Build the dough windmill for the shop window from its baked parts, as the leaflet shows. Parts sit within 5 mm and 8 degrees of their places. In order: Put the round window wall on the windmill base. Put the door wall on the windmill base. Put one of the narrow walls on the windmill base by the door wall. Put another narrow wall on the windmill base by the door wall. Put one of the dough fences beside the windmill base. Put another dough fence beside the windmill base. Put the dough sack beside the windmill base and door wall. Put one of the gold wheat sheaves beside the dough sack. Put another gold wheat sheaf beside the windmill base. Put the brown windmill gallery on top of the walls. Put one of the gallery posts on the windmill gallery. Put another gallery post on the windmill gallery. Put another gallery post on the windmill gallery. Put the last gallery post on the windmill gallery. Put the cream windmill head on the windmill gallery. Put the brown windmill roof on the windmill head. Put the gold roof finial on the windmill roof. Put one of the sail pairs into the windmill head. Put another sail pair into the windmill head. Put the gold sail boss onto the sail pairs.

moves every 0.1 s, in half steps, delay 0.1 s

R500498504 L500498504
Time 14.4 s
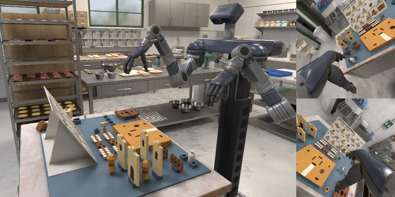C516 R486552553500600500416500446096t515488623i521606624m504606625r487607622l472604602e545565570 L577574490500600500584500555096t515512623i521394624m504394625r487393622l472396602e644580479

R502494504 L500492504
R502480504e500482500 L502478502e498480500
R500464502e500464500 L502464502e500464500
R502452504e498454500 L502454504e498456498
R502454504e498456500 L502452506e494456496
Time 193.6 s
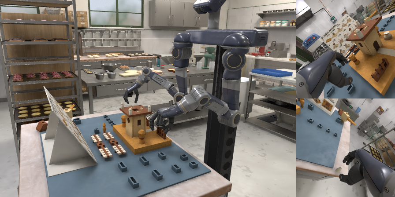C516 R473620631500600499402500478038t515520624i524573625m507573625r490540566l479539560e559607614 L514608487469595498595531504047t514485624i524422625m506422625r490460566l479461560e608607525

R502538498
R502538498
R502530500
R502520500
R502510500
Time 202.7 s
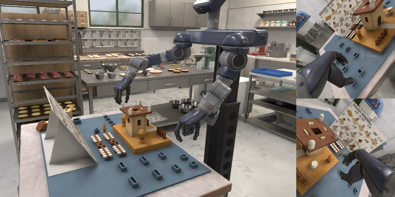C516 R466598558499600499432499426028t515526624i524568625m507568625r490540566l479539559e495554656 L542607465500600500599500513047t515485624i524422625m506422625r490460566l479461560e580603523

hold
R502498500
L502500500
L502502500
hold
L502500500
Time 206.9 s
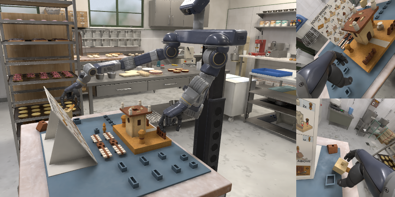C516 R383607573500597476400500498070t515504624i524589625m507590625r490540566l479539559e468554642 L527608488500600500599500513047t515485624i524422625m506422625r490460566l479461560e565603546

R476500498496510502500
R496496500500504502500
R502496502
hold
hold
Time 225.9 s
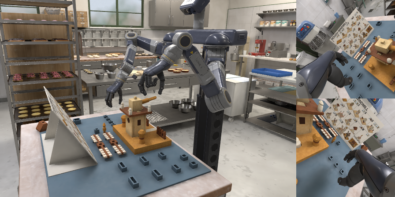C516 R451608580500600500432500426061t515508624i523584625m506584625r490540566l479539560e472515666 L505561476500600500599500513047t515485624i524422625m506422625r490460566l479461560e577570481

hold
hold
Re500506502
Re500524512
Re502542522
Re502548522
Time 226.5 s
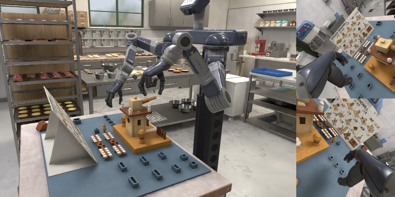C516 R451608579500600500432500426061t515508624i523584625m506584625r490540566l479539560e472518668 L505561476500600500599500513047t515485624i524422625m506422625r490460566l479461560e577570481

Re502540514
hold
hold
hold
hold
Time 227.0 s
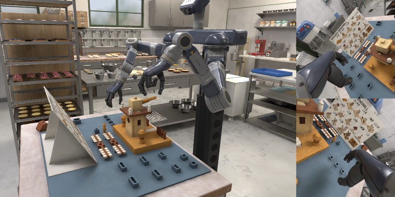C516 R451608580500600500432500427061t515508624i523584625m506584625r490540566l479539560e473525672 L505561476500600500599500513047t515485624i524422625m506422625r490460566l479461560e577570481

hold
B500498500
B499492500
B498483500
B497473500
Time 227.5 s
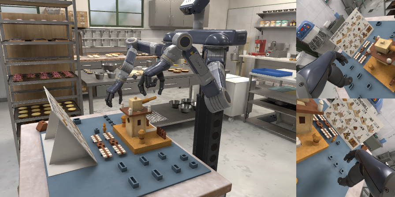C516 R450608581500600500432500427061t515508624i523584625m506584625r490540566l479539560e472525673 L504561477500600500599500513047t515485624i524422625m506422625r490460566l479461560e576570483

B496463500
B495455499
L500496508 B495449499
B494444500
B494439500
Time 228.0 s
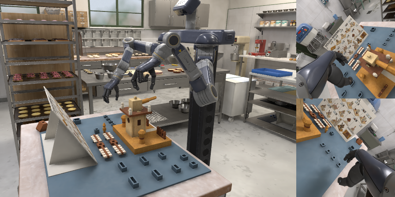C516 R441608604500600500432500427061t515508624i523584625m506584625r490540566l479539560e465525693 L495560500500600500599500513047t515485624i524422625m506422625r490460566l479461560e568570502

B493436500
B493435500
B493436500
B493437499
B493440499
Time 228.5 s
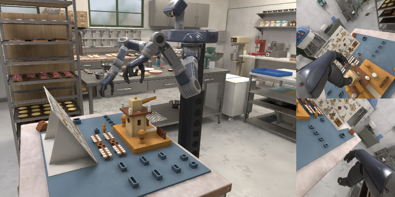C516 R429608637500600500432500427061t515508624i523584625m506584625r490540566l479539560e452525725 L482560533500600500599500513047t515485624i524422625m506422625r490460566l479461560e556570535

B494445500
B495451500
B496458500
B497466500
B497475500
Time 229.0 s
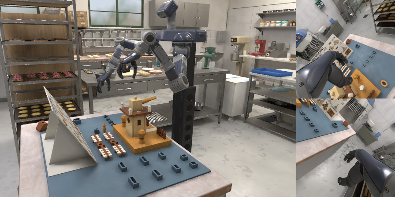C516 R418608663500600499432500427061t515508624i523584625m506584625r490540566l479539560e441525753 L472560559500600499599500513047t515485624i524422625m506422625r490460566l479461560e545570562

B498484500
B499493500
B500497503
B500495509
B500490517
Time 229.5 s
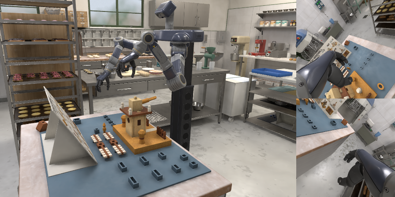C516 R417608667500600500433500426061t515508624i523584625m506584625r490540566l479539560e438525760 L471561564500600500599500514047t515485624i524422625m506422625r490460566l479461560e543570570

B501485523
R498500510500500500500 B501481530
B501477536
B501474542
B501470548
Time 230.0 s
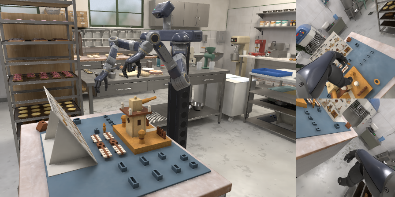C516 R414608662500600500441500419061t515508624i523584625m506584625r490540566l479539560e428525756 L480561565500600500597500524047t515485624i524422625m506422625r490460566l479461560e550570577

B502467554
B502464559
B503461563
B503458568
B503456572
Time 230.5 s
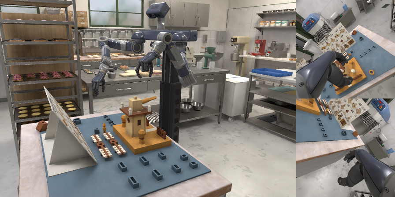C516 R413608649500600500460500408061t515508624i523584625m506584625r490540566l479539560e406525745 L498561569500600500589500545047t515485624i524422625m506422625r490460566l479461560e563570596

B503454575
B504452577
B504450580
B504449582
B504449583
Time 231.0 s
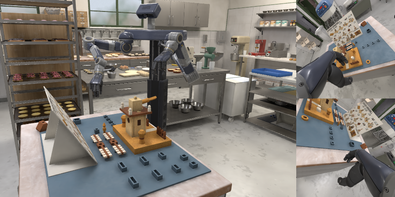C516 R415608633500600500489500401061t515508624i523584625m506584625r490540566l479539560e380525723 L520561581500600500572500569047t515485624i524422625m506422625r490460566l479461560e573570625

B505449583
B505449583
B504449583
B504449582
B504450580
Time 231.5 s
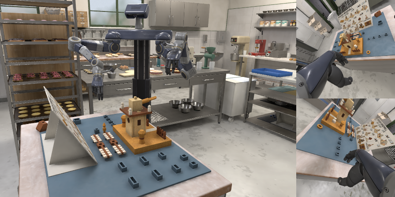C516 R422608617500600500521500402061t515508624i523584625m506584625r490540566l479539560e361525691 L538561600500600500547500588047t515485624i524422625m506422625r490460566l479461560e575570659

B504452578
B503454575
B503456572
B503458568
R502498502 B503460564
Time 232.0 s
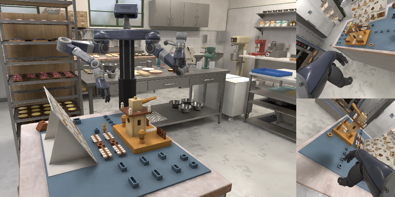C516 R432608605500600500548500412061t515508624i523584625m506584625r490540566l479539560e353525658 L548561622500600500520500598047t515485624i524422625m506422625r490460566l479461560e567570690

B502463559
B502467554
B502470548
B501474543
B501477537
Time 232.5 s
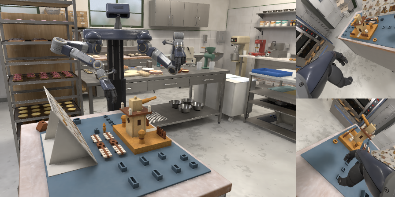C516 R442608598500600500565500424061t515508624i523584625m506584625r490540566l479539560e353525632 L551561639500600500499500600047t515485624i524422625m506422625r490460566l479461560e555570710

B501481530
B500485524
B500490517
B500494510
hold
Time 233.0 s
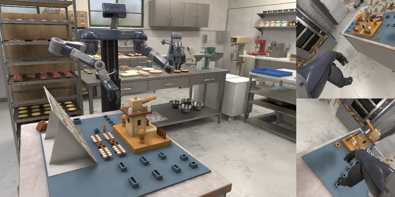C516 R447608595500600500572500431061t515508624i523584625m506584625r490540566l479539560e356525620 L552560647501600500489500599047t515485624i524422625m506422625r490460566l479461560e548570719

hold
hold
hold
hold
R494500500i500501500m500501500
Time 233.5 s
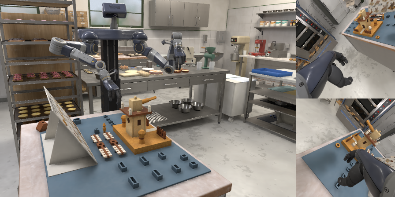C516 R447608596500600500572500431061t515508624i523584625m506584625r490540566l479539560e356525619 L552561647500600500489500599047t515485624i524422625m506422625r490460566l479461560e548570720

R472502494t500492500i500509500m500509500
R446506486t500490500i500510500m500510500
R420508478t500492500i500508500e450478534
R404510474e450466540
R398512469e458458540
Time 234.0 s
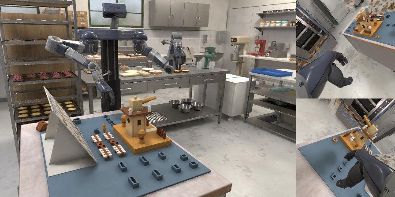C516 R434609592500600500572500431080t515499624i524594625m506594625r490540566l479539560e348522624 L552561647500600500489500599047t515485624i524422625m506422625r490460566l479461560e548570720

R398514465e466464536
R398512461500502500500e462488538
R400510455e454518542
R402510451e448548546
R406510450
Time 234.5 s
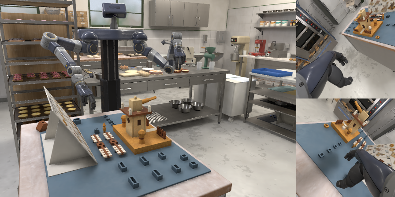C516 R406613580500600500571500430081t515499624i524595625m506594625r490540566l479539560e336518636 L552561647500600500489500599047t515485624i524422625m506422625r490460566l479461560e548570719

R408510448
R408508444e480568526
R410508442e492556516
R412508442e502548502
R410508444e508542496
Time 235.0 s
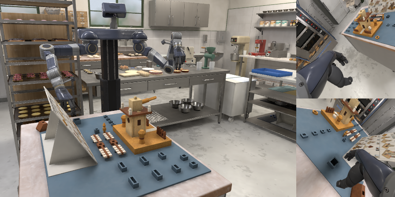C516 R381616565501600501572500430081t515499624i524595625m506594625r490540566l479539560e327536646 L552560647500600500489500599047t515485624i524422625m506422625r490460566l479461560e548570720

R410506442e516536486
R412506444498502502500
R418508448
R432506458
R452504468
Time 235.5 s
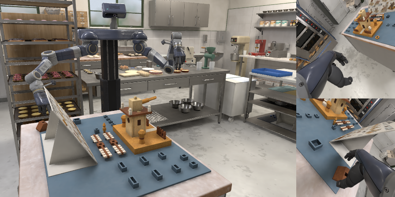C516 R358618549500600500571500430081t515499624i524595625m506594625r490540566l479539560e332547641 L552561647500600500489500599047t515485624i524422625m506422625r490460566l479461560e548570719

R474502484
hold
hold
R500496504
R500496502500500500500
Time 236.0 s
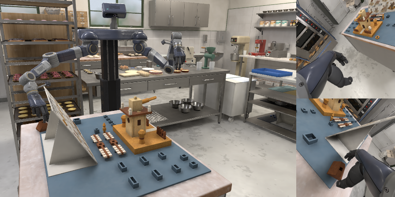C516 R353619546500600500571500430081t515499624i524595625m506594625r490540566l479539560e336549637 L552561647500600500489500599047t515485624i524422625m506422625r490460566l479461560e548570719

R500498502
R502506502
R502522502
R502532502e516516486
R500536504e516516488
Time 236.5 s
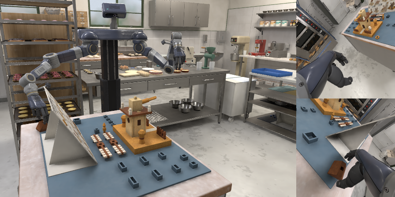C516 R353622546500600500571500430081t515499624i524595625m506594625r490540566l479539560e337550636 L552561647500600500489500599047t515485624i524422625m506422625r490460566l479461560e548570719

R500532504e514518490
R500526504e514516490
R500516502e510506492
R500504502500500500500e508504494
hold
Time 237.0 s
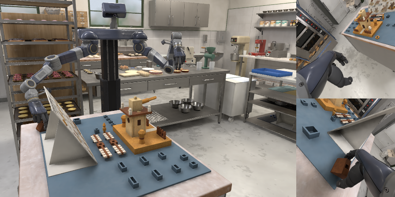C516 R353630546500600500571500430081t515499624i524595625m506594625r490540566l479539560e340553635 L552561647500600500489500599047t515485624i524422625m506422625r490460566l479461560e548570720

hold
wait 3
R502498504
R504498504
hold
hold
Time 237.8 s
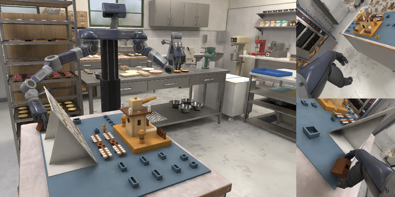C516 R353629546500600500571500430081t515499624i524595625m506594625r490540566l479539560e340554635 L552561647500600500489500599047t515485624i524422625m506422625r490460566l479461560e548570720

R500496502
Rt500505500i500495500m500496500 L500494502
Rt500513500i500488500m500488500 L498472502e520470504
Ri500488500m500488500 L498450502e534440512
Rt500507500i500494500m500493500 L498442502e534432510
R500494504t500511500i500495500m500495500r500501499l500500499 L496448502500500502500e526440506
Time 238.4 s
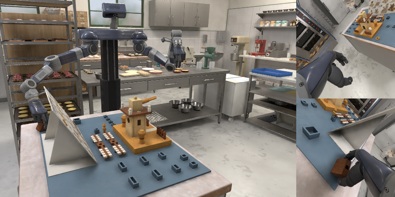C516 R353629546500600500571500430060t515509624i524584625m506584625r490540566l479539560e340554635 L552555647501600500489500599047t515485624i524422625m506422625r490460566l479461560e552564721

R500476504t501526496i499487499m500488498r500500497l500500498 L496468502e514466502
R502452504t503541489i498479497m499480495l500500497 Le504488500
R514436510t504541487i498478496m499479494r500500497
R534434520t504538489m499479494r500500497l501501497 L502500504
R558448534t503532492i499481497m500482496r500500497e468460524
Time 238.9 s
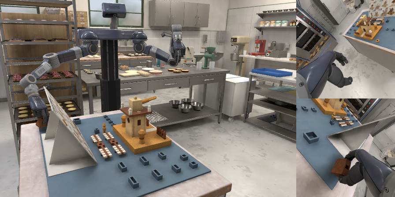C516 R354621547500600500571500430052t515515624i523582625m506582625r490540563l479539557e336549637 L551548647500600500489500599047t515485624i524422625m506422625r490460566l479461560e555555722

R578464544500498500500t502525495i500485498m500486497r500500497l501501498e472460526
R586472548t501518497i500489499m500490498r500500497l500500498e480464518
R586472548t500513498i500491499m500492498l500500498e486462512
R586472548t500510499i499493500m500494499r500501498l500500498e492456506
R586472550t500508499i499495500m500495499l500501498e498452498
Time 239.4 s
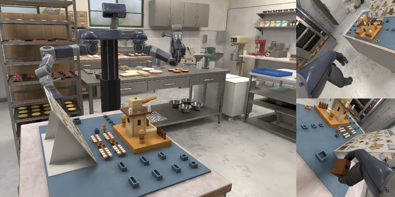C516 R374611557500600500572500430053t515513625i524581625m507581625r491540559l479540553e328538644 L551548647500600500489500599047t515485624i524422625m506422625r490460566l479461560e555555722

R586472550t500511499i499494500m499494499e506450490
R586472550t501517498i500492499m499492499r499501499e512446486
R586472548t501522497i499489499m500489498l500501500e522440478
R584474548t501523497m500489498r499501499e528442474
R580472546r500501499e534444472
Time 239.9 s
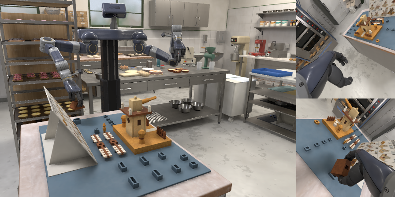C516 R398604570500600500572500430053t515513624i524581626m506581625r490541557l479541551e330523641 L551548647500600500489500599047t515485624i524422625m506422625r490460566l479461560e555556722

R576476544500498498500t501521497m500490498r500501499l500500499e530464476
R562480536t501519497i500490499r500501499e516492484
R544484526t501518497m500491498e508508488
R522490514i499491499e508506490
Rt501517497i499491499e504506494
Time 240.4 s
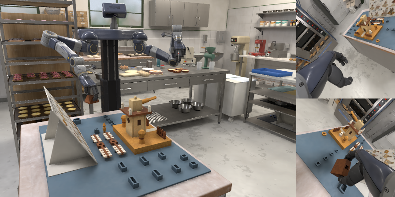C516 R416598580500600500573500431053t515513625i524581626m507581625r490543556l478541551e336515636 L551548647500600500489500599047t515485624i524422625m506422625r490460566l479461560e555555722

R500498502
hold
Rt501519498
hold
L500500504
L502500504
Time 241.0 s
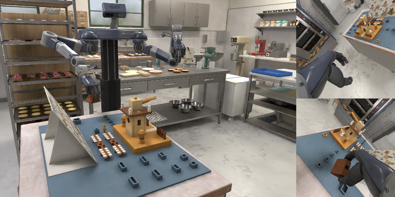C516 R417598581500600500573500431053t515513624i524580626m507581625r490543556l478541551e336515636 L551548647500600500489500599047t515485624i524422625m506422625r490460566l479461560e555555722

hold
hold
hold
Re500512498
Rt502518497e494530500
Re486546504
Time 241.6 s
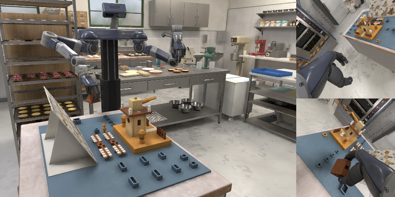C516 R417598581500600500573500431053t515513625i524580626m507581625r490543556l478541551e336516636 L552548647500600500489500599047t515485624i524422625m506422625r490460566l479461560e555556722

hold
hold
hold
hold
hold
B500503496
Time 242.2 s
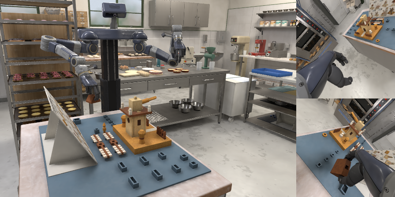C516 R417598581500600500572500431053t516513624i524581626m507581625r490543556l478541551e334522637 L552548647500600500489500599047t515485624i524422625m506422625r490460566l479461560e555555722

B500507489
B500511482
B500515475
B500520469
B501524462
